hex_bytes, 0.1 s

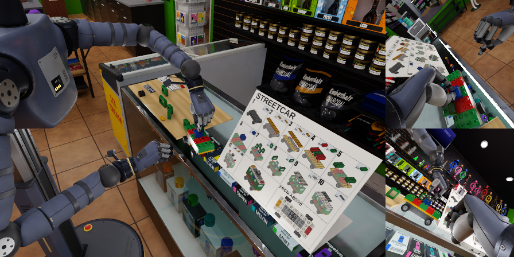R -73 602 698, 77 50 39, 45 -86 23, 0, tips 21 44 80, 18 47 124, 6 43 74, -10 40 66, -22 39 60. L 23 578 821, 0 100 0, -43 0 90, 0, tips 15 -36 124, 17 -53 125, 6 -44 64, -10 -41 57, -22 -41 52. Base. Camera 674, 0 58 82, 100 0 0

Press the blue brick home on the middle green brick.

800800800800800800FFF8008008008008008008008008008008008008008008008007FE7B0800800800FFF7FA80E7FF7FE7F47FF8008008178008008007F87F7812800800800
